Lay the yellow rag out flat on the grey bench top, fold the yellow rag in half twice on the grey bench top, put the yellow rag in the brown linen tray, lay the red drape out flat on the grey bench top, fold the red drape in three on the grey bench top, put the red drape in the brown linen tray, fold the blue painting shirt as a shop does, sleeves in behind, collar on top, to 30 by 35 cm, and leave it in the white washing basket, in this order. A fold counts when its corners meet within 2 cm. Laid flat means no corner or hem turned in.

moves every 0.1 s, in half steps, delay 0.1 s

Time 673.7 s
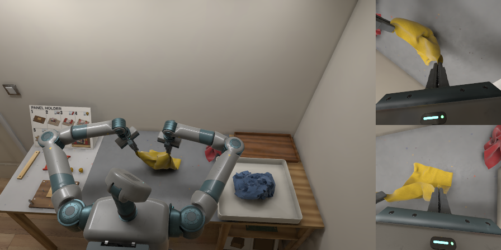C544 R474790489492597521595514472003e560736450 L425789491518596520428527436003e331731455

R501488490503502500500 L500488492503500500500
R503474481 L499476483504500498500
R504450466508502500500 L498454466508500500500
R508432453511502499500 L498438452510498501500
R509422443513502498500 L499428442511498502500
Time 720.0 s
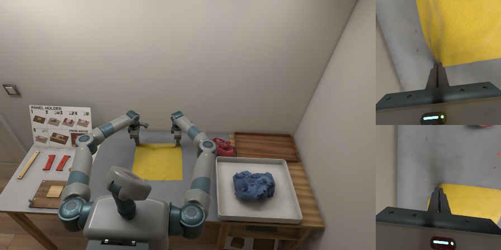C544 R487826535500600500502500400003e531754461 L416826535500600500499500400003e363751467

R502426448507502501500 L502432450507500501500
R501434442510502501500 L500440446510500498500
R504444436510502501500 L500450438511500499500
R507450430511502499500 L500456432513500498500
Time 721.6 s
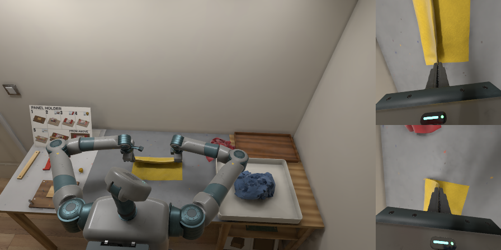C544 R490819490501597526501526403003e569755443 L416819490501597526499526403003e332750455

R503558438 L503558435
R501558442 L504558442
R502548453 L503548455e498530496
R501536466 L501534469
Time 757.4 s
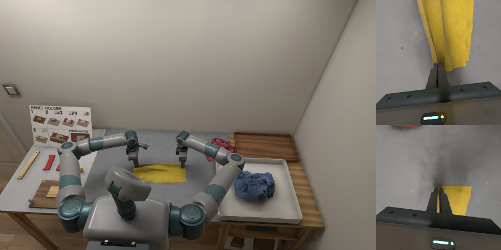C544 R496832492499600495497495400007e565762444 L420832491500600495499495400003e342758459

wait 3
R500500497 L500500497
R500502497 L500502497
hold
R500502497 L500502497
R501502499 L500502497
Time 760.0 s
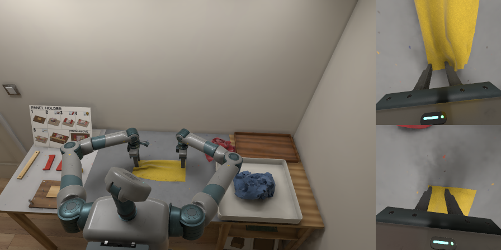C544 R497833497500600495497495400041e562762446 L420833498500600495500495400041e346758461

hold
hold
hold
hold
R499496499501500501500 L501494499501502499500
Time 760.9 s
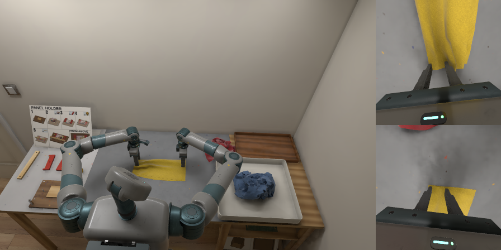C544 R497830498499600497497497400042e563760446 L420830499500600497499497400042e345756461

R500472497 L498468496506500500500
R500484497
hold
hold
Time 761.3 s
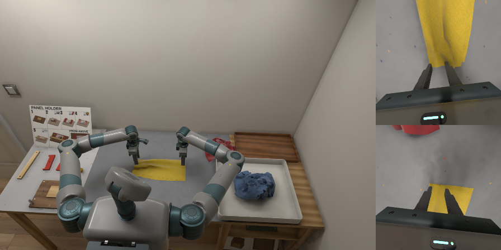C544 R497827498500600500497500400042e564759446 L420826499500600500499500400042e344755461

L500496497
hold
hold
hold
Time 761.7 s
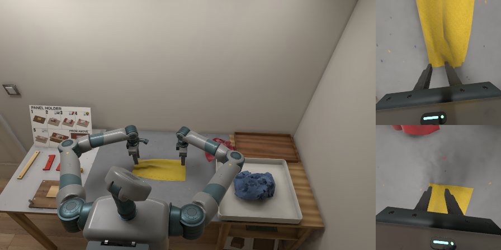C544 R497827498500600499497499400042e564758446 L420826499500600500499500400042e344754461

hold
R495496487500500500460 L500498492500500500540
R492492473501500501460 L499498486500500500540
R485486451503500500478 L499498480500502500540
R481484434 L497496476500502500514
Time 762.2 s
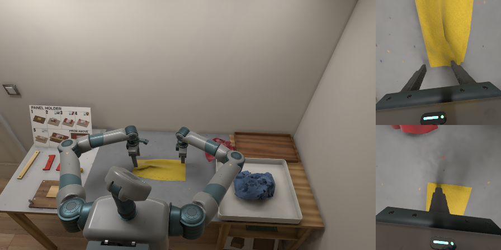C544 R496826495499600500497500400000e565758445 L420826497500600500498500400092e343754461

R479484425 L496496475
R483486420 L496500475500502500500
R485486419499502499500 L498516479500504500500
R486486420 L499532483
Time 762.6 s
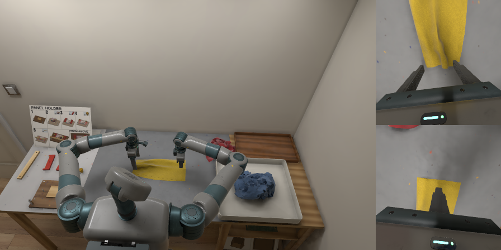C544 R493824483500600501497501400000e568758443 L420826494500600500497500400096e342755460

R488488433497504500500 L499538489500504500500
R493492451 L498534493
R497494470499502501500 L498522496
hold
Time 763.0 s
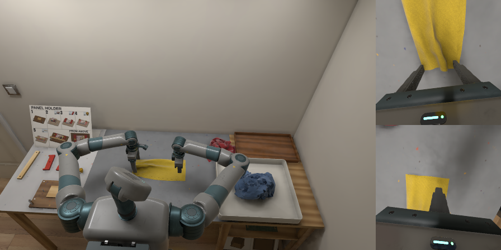C544 R491822474500600501495501400000e570759442 L420832492500600500495500400096e342758459

L500502497
hold
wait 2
L500502497
L500504497
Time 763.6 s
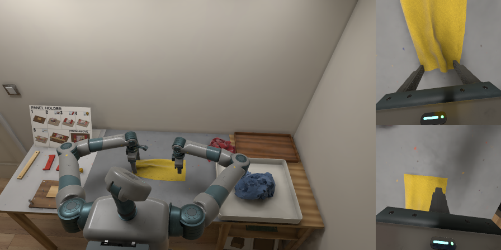C544 R491822473499600500495500400000e570759441 L420832492500600500495500400096e342758459

L500506497
L500506500
L500506500
L499506499
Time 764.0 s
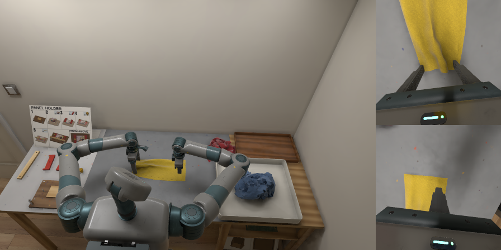C544 R491822473499600500495500400000e570759441 L420833492500600500495500400096e342759459

hold
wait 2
L500504494500500500532
L499504489
L499504483
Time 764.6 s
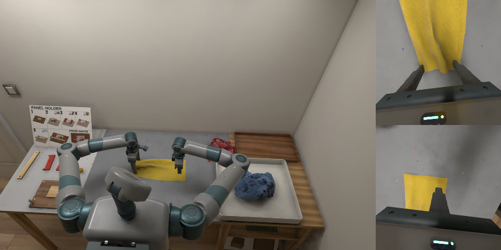C544 R491822473499600500495500400000e570759441 L420833492500600500495500400109e342759459

L498504479
L498504479
L498504479
hold
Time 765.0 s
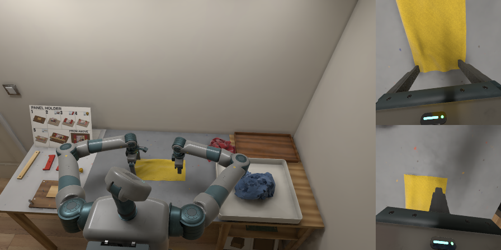C544 R491822473499600500495500400000e570759441 L420833490500600500495500400128e341759458

hold
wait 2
L500494494
L501488490
L499476486501500501500
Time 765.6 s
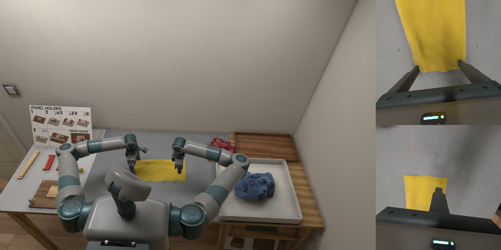C544 R491822473499600500495500400000e570759441 L419833488500600500495500400128e340759458

L501466484
L499466486
L499474489
L500484492
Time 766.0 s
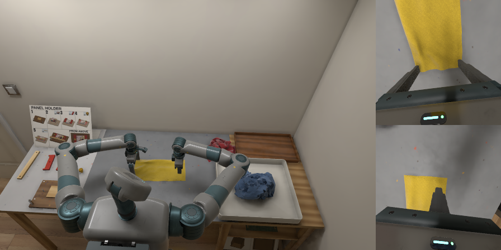C544 R491822473499600500495500400000e570759441 L420829486500600501495501400128e339757458

hold
hold
hold
R498500496 L501498487500500500460
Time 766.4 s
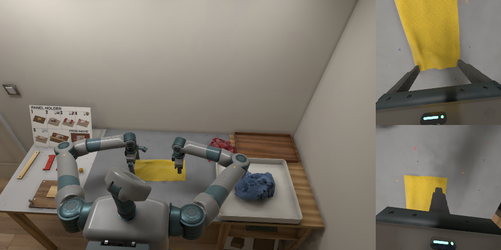C544 R491822473499600500495500400000e570759441 L420827486500600500495500400128e339756458

R498500493 L503500473500500500460
R497502492 L509498451500500500460
R497506492 L517498434500500500460
R495512490 L520498421499500499460
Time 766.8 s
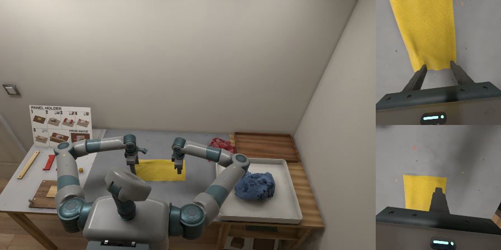C544 R491823472499600500495500400000e570759441 L421827480500600501495501400048e339757458

R495520487500500497500 L522502420499500499460
R495534487 L521516427499500499463
R495546487 L518530441
R495546490 L512536460
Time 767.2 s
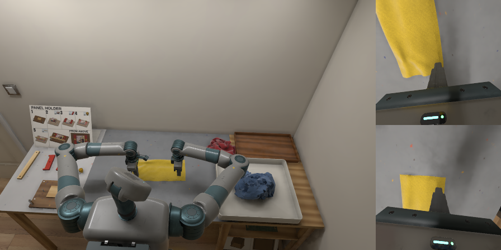C544 R490828471501600500495500400000e569762441 L424829468500600500495500400000e340760458

R497536494 L507532477
R498520496
hold
L500502497
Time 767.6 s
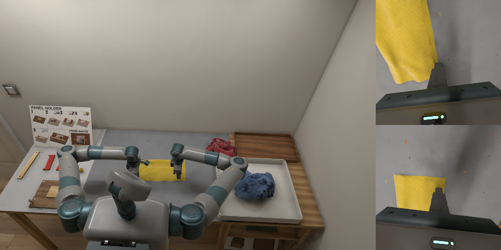C544 R490832470501600500495500400000e569765441 L425833466500600500495500400000e341763458

R500500497
hold
hold
L500502497
hold
L500504497
hold
hold
hold
L500506497
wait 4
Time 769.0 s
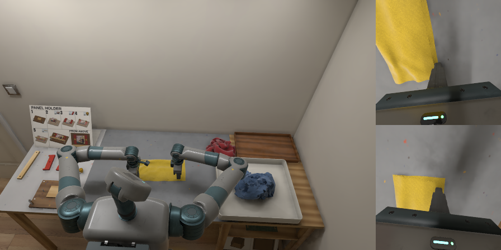C544 R490833470501600500495500400000e569765441 L425834466500600500495500400000e341763457

R500500500
L500504497
R499502499
hold
hold
R501500499
R501502499
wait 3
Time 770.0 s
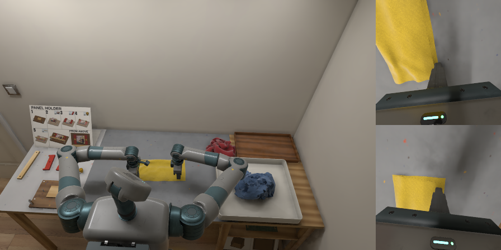C544 R490833470501600500495500400000e569765441 L425834466500600500495500400000e341763457

R501500499
R504500498
R510500498
R513500498
R514500496
R515500495
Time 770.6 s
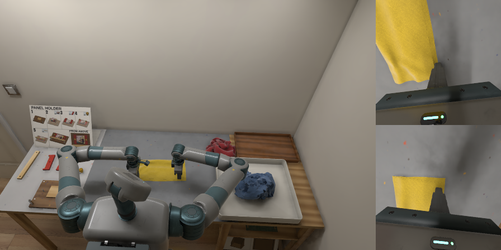C544 R491833470501600500495500400000e570765440 L425834466500600500495500400000e341763457

R517500496
R517500496
R514500496
R510500498
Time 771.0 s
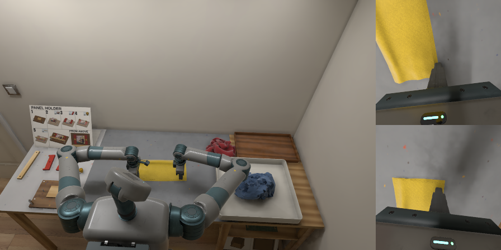C544 R494833470501600500495500400000e572765438 L425834466500600500495500400000e341763457

hold
hold
hold
R501486499 L498490496
R503468500499498501500 L497470492
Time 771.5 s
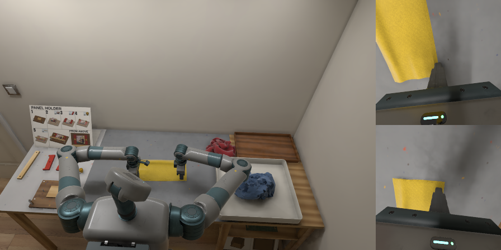C544 R495833470501600500495500400000e573765438 L425834466500600500495500400000e341763457

R506436503500496503500 L492442490
R509410505500492503500 L488418489501504501500
R524398509500482500500 L483410492501508501500
R542402514500472500500 L480416495500514503500
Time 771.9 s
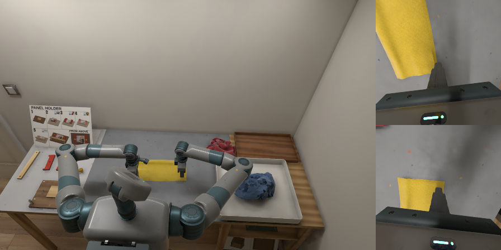C544 R495825470499600500497500400000e574761438 L424827465500600500495500400000e340759458

R557416517500462500500 L479430500499518501500
R565432518500458500500 L477444501499522501500
R567448518500456500500 L477460501500522500500
R565460518500456500500 L476470503500522500500
